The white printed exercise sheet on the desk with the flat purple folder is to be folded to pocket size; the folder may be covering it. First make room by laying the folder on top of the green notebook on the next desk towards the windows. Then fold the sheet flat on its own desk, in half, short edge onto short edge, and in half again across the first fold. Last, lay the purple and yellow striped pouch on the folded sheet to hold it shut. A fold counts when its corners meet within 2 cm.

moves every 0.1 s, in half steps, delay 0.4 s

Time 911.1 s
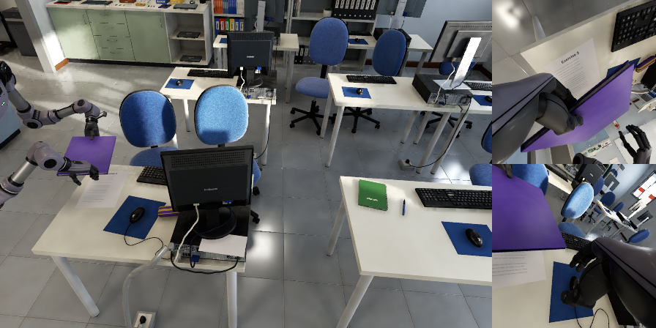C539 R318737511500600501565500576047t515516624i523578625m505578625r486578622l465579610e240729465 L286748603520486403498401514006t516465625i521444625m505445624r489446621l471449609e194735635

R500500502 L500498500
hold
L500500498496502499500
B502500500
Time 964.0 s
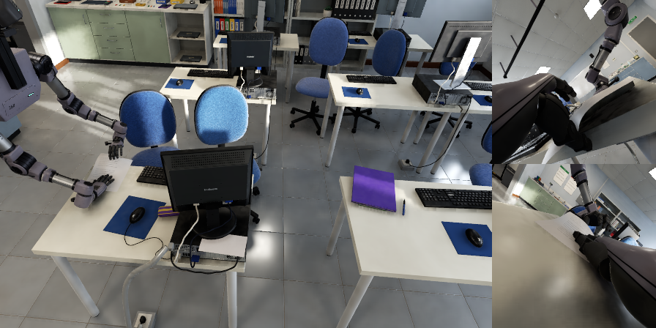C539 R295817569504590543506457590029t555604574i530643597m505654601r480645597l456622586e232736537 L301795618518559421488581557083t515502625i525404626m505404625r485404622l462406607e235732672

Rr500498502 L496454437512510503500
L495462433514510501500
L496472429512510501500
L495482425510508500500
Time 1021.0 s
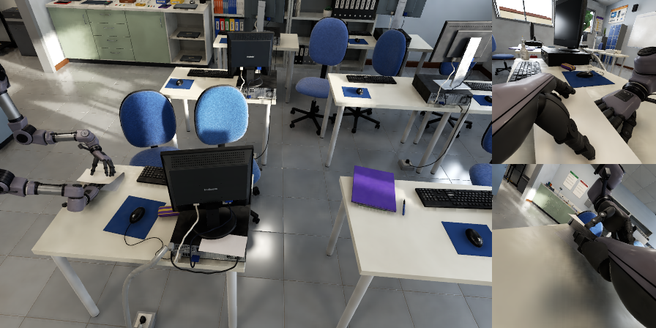C539 R289813553500592539499461592027t555604574i530639603m505653602r480645597l456622585e225737505 L297788577496572430405519524096t516512623i526396625m505394625r484394622l461401605e200737600

R496496436500502502500 L501516488500496500500
R499492442500504500500 L501522486500496500500
R502488457500506500500 L503526486500496500500
R500488471500506500500 L503526486498496500500
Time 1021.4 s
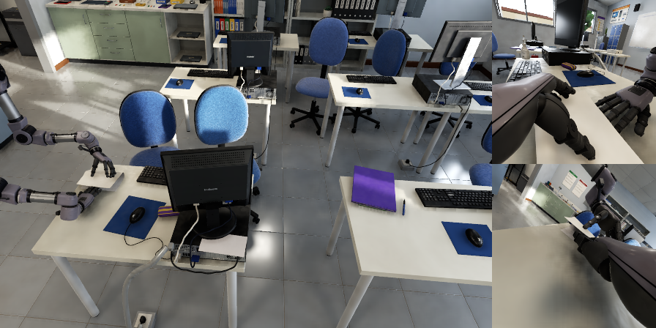C539 R288812538500592539500461592028t555604574i530640601m505653602r480645597l456622585e223737494 L297789576497572430404519523096t516512623i526396625m505394625r484394622l461401605e200737599

R501490486 L502516492
hold
hold
hold
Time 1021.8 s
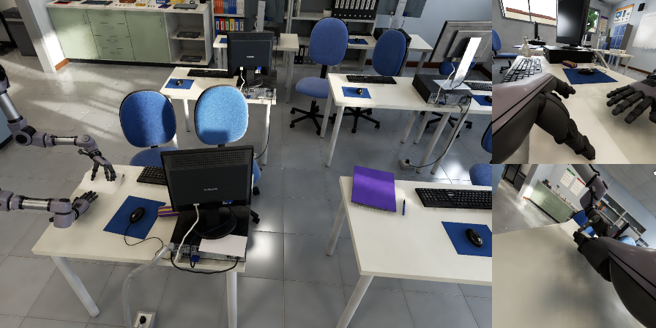C539 R288811528501592539502461592028t555604574i530640601m505653602r480645597l456622585e221737485 L298794574499571430404519520096t516512623i526396625m505394625r484394622l461401605e201737598

hold
R504502509502502500500 L501502504500498498500
R508504518 L504504509501496496500
R509506523502500500500 L506504512499496496500
R508506520502500500500 L506502512498496498500
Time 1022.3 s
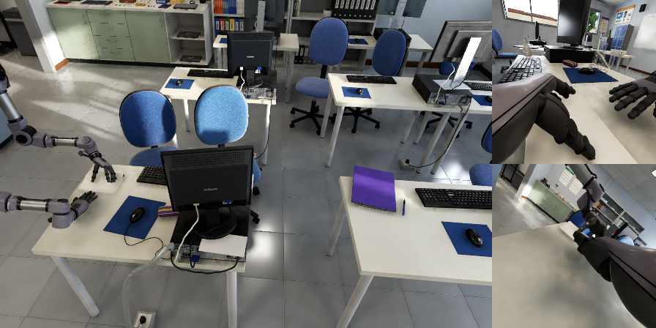C539 R288810526502592539504461592028t555604574i530640601m505653602r480645597l456622585e220736483 L298796573500571429404519519096t516512623i526396625m505394625r484394622l461401605e202737597

R506502512
hold
hold
hold
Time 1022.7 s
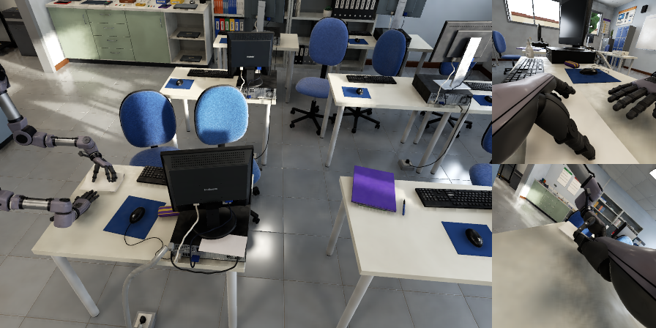C539 R290810529502592540504460591028t555604574i530640601m505653602r480645597l456622585e221737485 L299796574503571429404521517096t516512623i526396625m505394625r484394622l461401605e201737598

R502504509 L502502509
R505504515502500498500 L503502515
R503502515 L503500513
hold
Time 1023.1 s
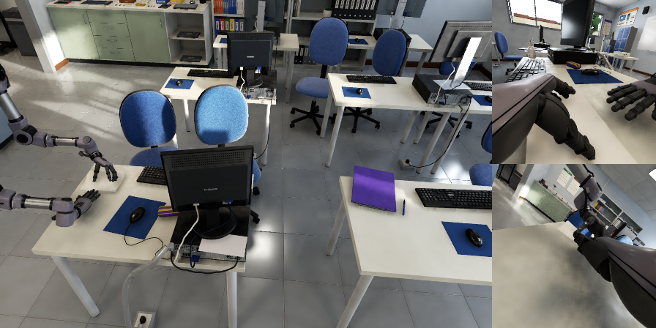C539 R290811531502591541505459591028t555604574i530640601m505653602r480645597l456622585e222737486 L299796575504571429404521516096t516512623i526396625m505394625r484394622l461401605e201737599

hold
R500500498
L500500502
hold
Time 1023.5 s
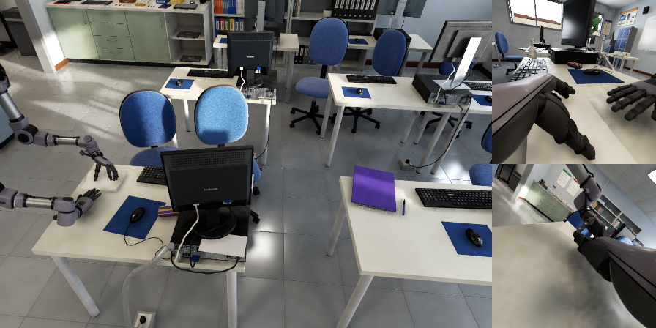C539 R291811533502591542504458591028t555604574i530640601m505653602r480645597l456622585e223737488 L300796577504571429404521516096t516512623i526396625m505394625r484394622l461401605e202737601

hold
L502500502
hold
hold
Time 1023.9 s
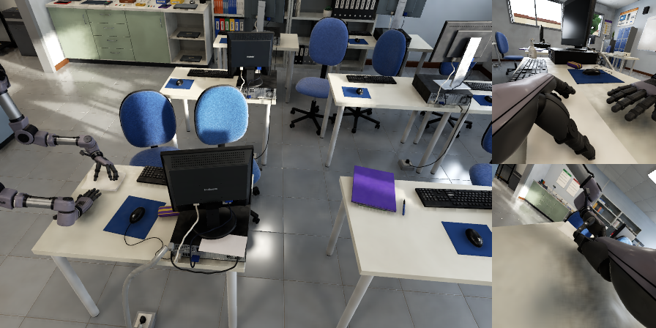C539 R291811533502591542504458591028t555604574i530640601m505653602r480645597l456622585e223737488 L299796577504571429404521516096t516512623i526396625m505394625r484394622l461401605e202737601

hold
R505502524498500500500
R510504547
R511502558 L500500502
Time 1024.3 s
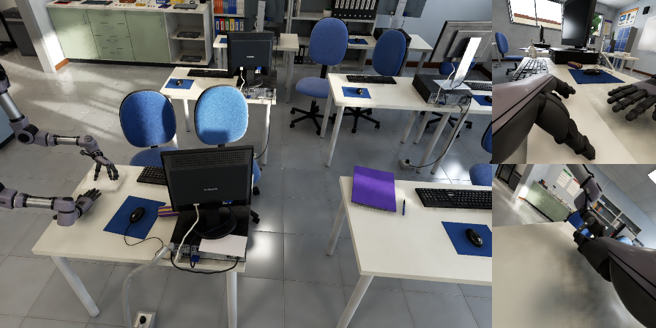C539 R291811533502591541504458591028t555604574i530640601m505653602r480645597l456622585e223737488 L300796577504571429404521516096t516512623i526396625m505394625r484394622l461401605e202737601

R510504554498498502500
R508514539
R506524528500500500500
R502530517i500503496
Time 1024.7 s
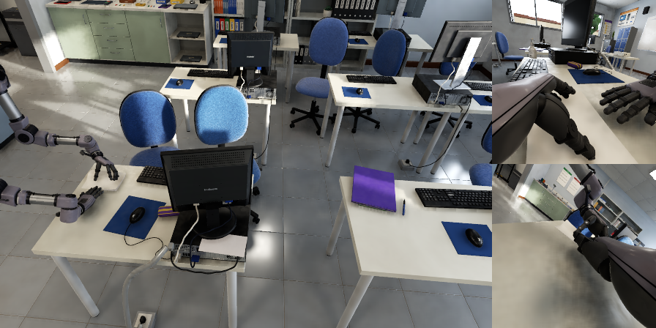C539 R292812539502591541504459591028t555604574i530640601m505653602r480645597l456622585e224737492 L300796577504571429404521516096t516512623i526396625m505394625r484394622l461401605e202737601

R502528511i500499500
R502518502i500499500
R498512498i500499500
R497510497i500499500
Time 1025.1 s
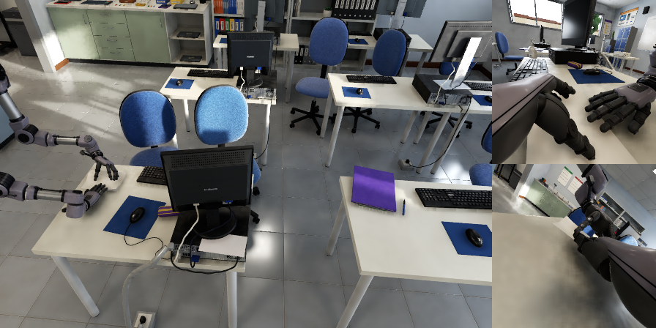C539 R293816547502592540504460591028t555604574i530641600m505653602r480645597l456622585e228736499 L300796577504571429404521516096t516512623i526396625m505394625r484394622l461401605e202737601

Ri500499499m500498502
Ri500499499m500497503r500498502
Ri500499499
Ri500498499m500496504r500498503 L500500502500502500500
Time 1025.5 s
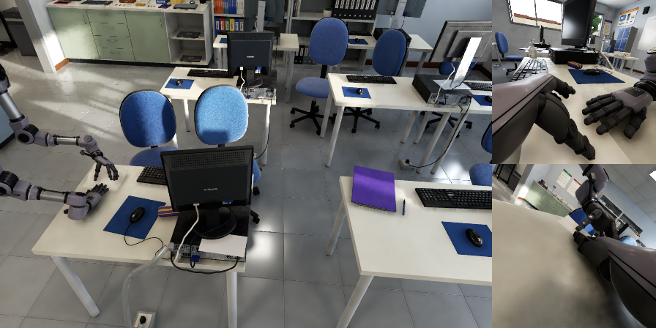C539 R294818548502591542504458591031t555604574i530644596m505655600r480646596l456622585e232735500 L300796577504571429404521516096t516512623i526396625m505394625r484394622l461401605e202737601

Ri500499498r500497503 L498496510502514500500
Ri500499497r500497504 L496494519506528501500
Ri500499499m500495506 L494496525506536501500
Rt502500500i500500501r501496505 L494504525506536501500
Ri500500503m500494507r501495505 L495514523506534501500
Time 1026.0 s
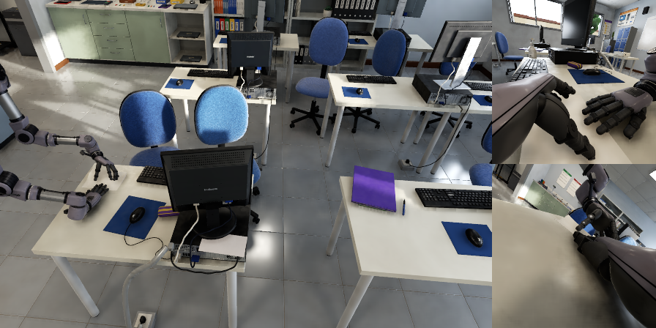C539 R294818548502591542504458591031t555604574i531645595m505655599r480646596l456622585e232735500 L300796577504571429404521516096t516512623i526396625m505394625r484394622l461401605e202737601

Rt500501500i500499503r501495506 L496518526506530501500
Ri500498504m500493508r501495506 L499512531504518501500
Rt501500500r501495506 L500508537l499496498
Rt501500500m500493508r501494506 L501508541t497502499l499496498
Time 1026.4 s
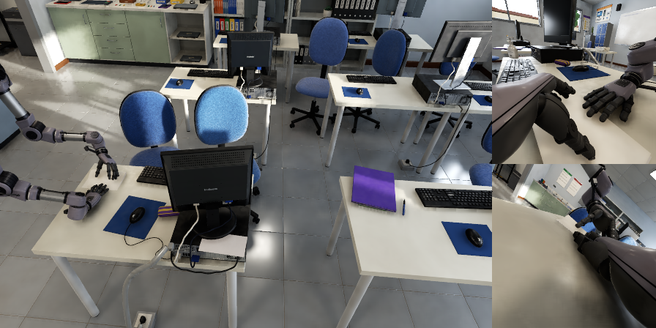C539 R294818548502591542504458591031t555604574i530644593m505655599r480647595l456622585e232735500 L298796582487573433410520539096t516512623i526396625m505394625r484394622l461401605e211736608

Ri500498503 L500506537t495503499l499496498
Ri500498503m500493508 L499506524
Rt498500500i500497503m500493508 Lt493504498
Ri500497503m500492508r501495506 L496504501500500498500t492503498
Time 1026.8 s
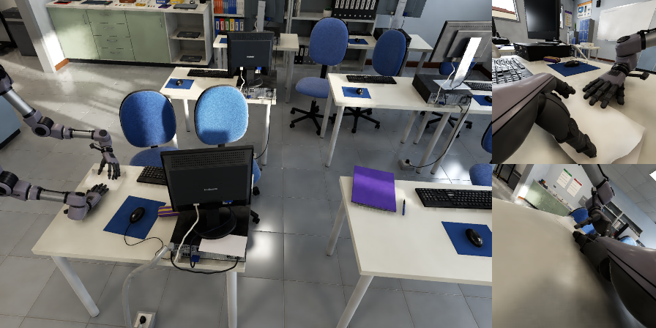C539 R294818549502591542503458591031t556604574i530645595m505655600r480646596l456622585e232735500 L297799588477575438417518552096t519510624i526396625m505394625r484394622l461400604e219733614

Lt491503498
Ri500497504m500492508 Ll500501500
Lt492503498l500501501
L496502501t491503498
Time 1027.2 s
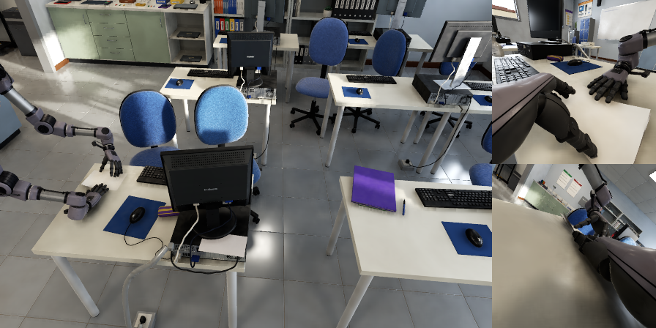C539 R294817549502590543503457590030t556604574i530644596m505654601r480645597l456622585e232735500 L298799593477575438416518552096t519511624i526396625m505394625r484394622l460396602e221732618

Rr501495505 L489488504
Rm500492508 L481478504
L469488503t498501500
Rm500492508 L460506503t504499501
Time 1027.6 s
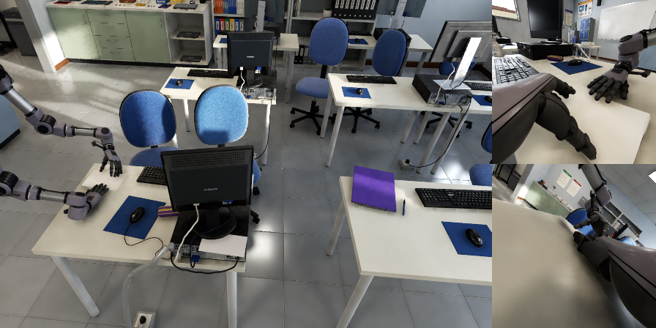C539 R294817549503590543503457590030t555604574i530644596m505654601r480645598l456622585e232735500 L298799593477575438416518552096t517512623i526396625m505394625r484394622l460398603e220732618

Rm500493508 L469520503t506498501
L486522499t505499501
Ri500497503 L498508498t503499501
L498498498
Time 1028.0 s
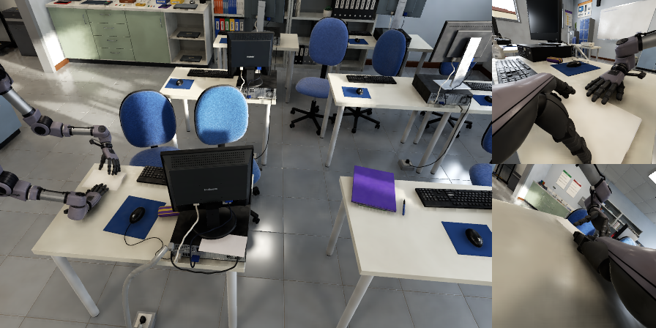C539 R294817549502590543503457590030t555604574i530643597m505653602r480644598l456622585e232735500 L294796594478576439417518552096t509514621i526396625m505394625r484394622l460398603e215734618

L510486494t499497501
L526476494
L547480492t499500500
L555496492
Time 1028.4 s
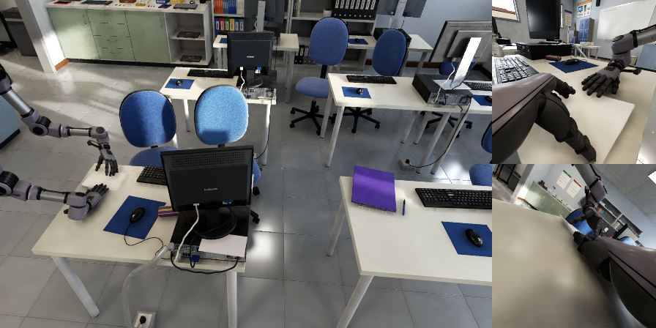C539 R294817549502590543503457590030t555604574i530643597m505653602r480644598l456622585e232735500 L291799595478576439417518552096t516514622i526396625m505394625r484394622l460398603e212735618

Rr501496504 L549512493
L536522496
L517522498
L506514499
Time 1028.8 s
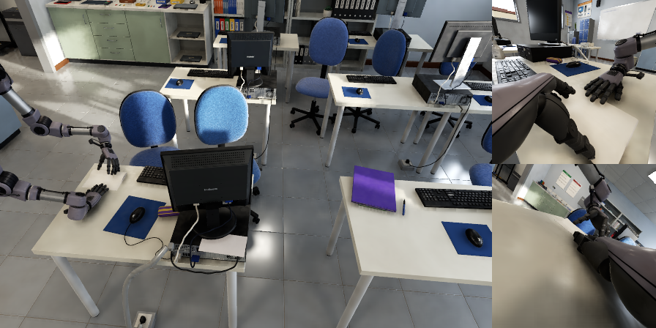C539 R294817549502590543504457590030t555604574i530643597m505653602r480644598l456622585e232735500 L296795594478575438417518552096t515512623i526396625m505394625r484394622l460398603e216734617

Rr501497504 L500502498
L502490498
L517484496
L532486495
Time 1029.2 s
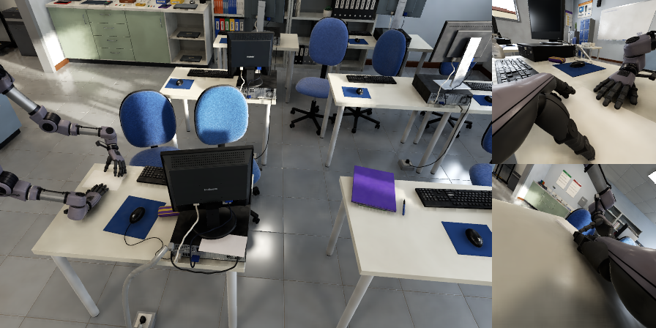C539 R294817549502590543503457590030t555604574i530643597m505653602r480644598l456622585e232735500 L304798593478575438417518552096t516513623i526396625m505394625r484394622l460398603e229728618

L530506496
Ri499496503m500492508 L515524499
L504520501
hold
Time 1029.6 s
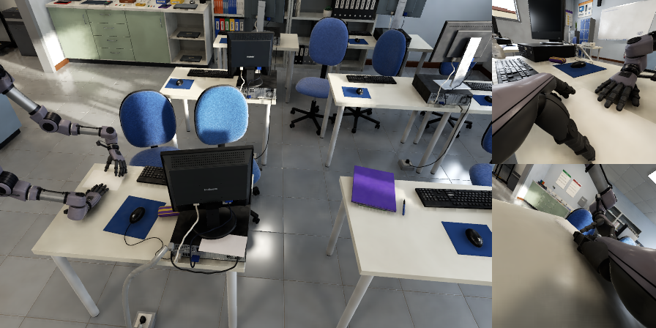C539 R294817549502590543504457590030t555604574i530643597m505654602r480645598l456622585e232735500 L306797593478575438417518552096t515513623i526396625m505394625r484394622l460398603e230728618

Rm500492507r501497503 Lt496497501
Ri499496504 Lt495497501
Lt494496501
Ri499496505
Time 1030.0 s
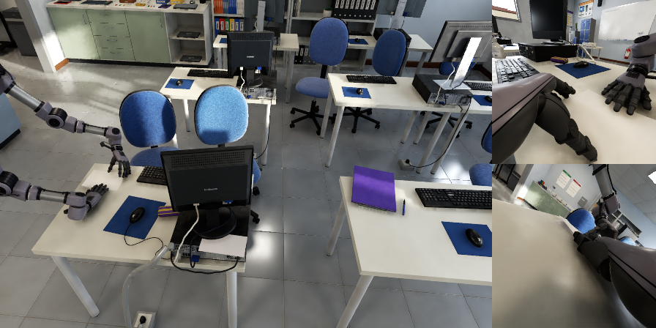C539 R294817549503590543504457590029t555604574i530643597m505653602r480644598l456622585e232735500 L311799592478575438417518552096t518514622i526396625m505394625r484394622l460398603e240721619

L494502499t493496501
Ri499497505m500493508 L492484498t492496501
R495510493i500498504r500498503 L490464500t492496501
R494510482 L485454503500498498500t498499500
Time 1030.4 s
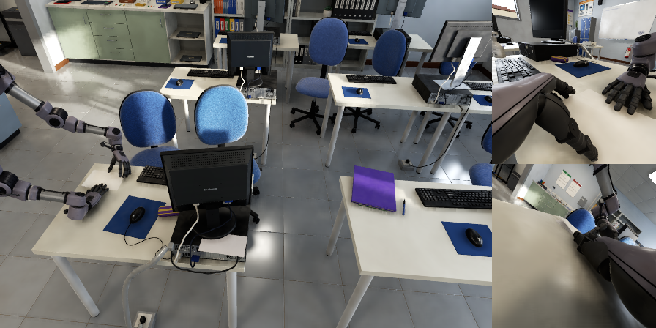C539 R294817549503590543504457590029t555604574i530642597m505653602r480644598l456622585e232735500 L311799592477575438416517552096t519514623i526396625m505394625r484394622l460398603e240721619

R494510472 L484450507502496498500t503501500
R493508459i500498502r500498502 L479450510504494499500t504502500
R492506455i500499501r501497502 L475450511504496499500
R491498467 L465450517509506490500
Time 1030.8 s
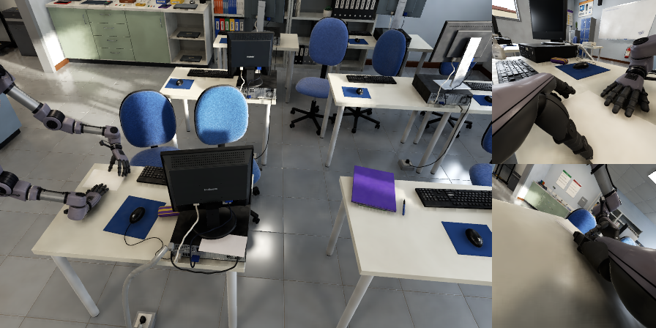C539 R294817549502590543503457590029t555604574i530643597m505653602r480644598l456622585e232735500 L310797592477576439416517552096t512511623i526396625m505394625r484394622l460398603e234726618

R493486484i499497503 L460448524513516480500
R497476495i500499501 L454448529514522476500
R498472498i500501499r500502499 L452446532514524476500
R500470498m500503497r500502498 L450444532514524474500
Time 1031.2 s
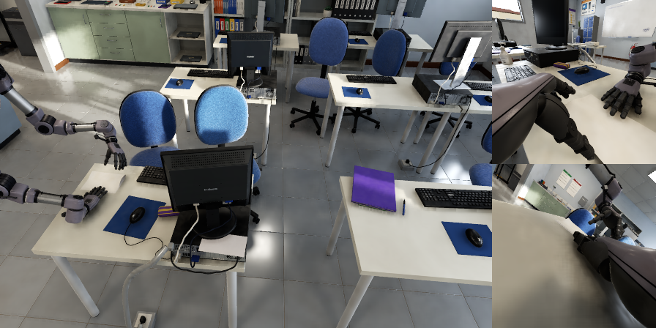C539 R294817542502591542504458590030t555604574i530644597m505653602r480644598l456622585e231736496 L306785594481578441415517550096t515512623i526396625m505394625r484394622l460398603e221732616

R500466498m500506494r500502498 L450446532514524476500
R504438499500498500500i500500499m500506494 L454454529513522478500
R506410499498494500500m500504496 L461460526513520480500
R508394500498492500500 L462460524510518482500
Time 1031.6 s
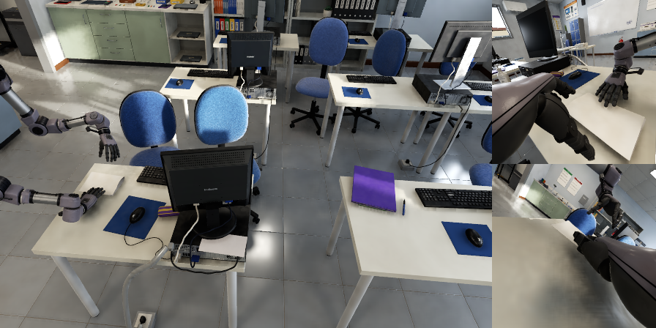C539 R293813540502591541504459591025t555604574i530642598m505646609r480643599l456622585e226737494 L297774600487587452426524563096t515512623i526396625m505394625r484394622l460398603e210735619

R510392502500494502500 L464460523510518484500
R510394502500494502500 L464462523510518484500
R510392500500492500500 L464462525510518482500
R510392502500492500500 L462462524510518482500
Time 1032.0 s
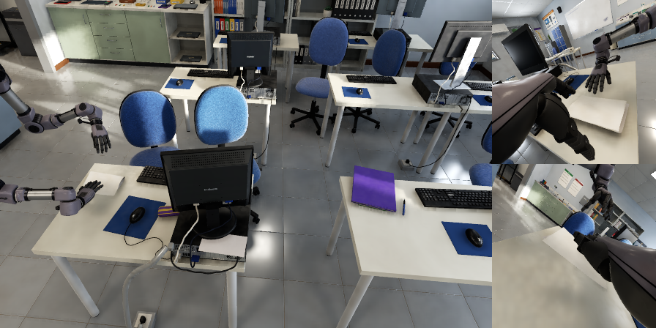C539 R294799539501592540502460592029t555604574i530643597m505653603r480645597l456622585e221737492 L288763607495593463442527576096t515512623i526396625m505394625r484394622l460398603e201736627

R510402502500494502500 L464464523510516484500
R506438501500496502500 L478478514507510489500
R502478500
hold
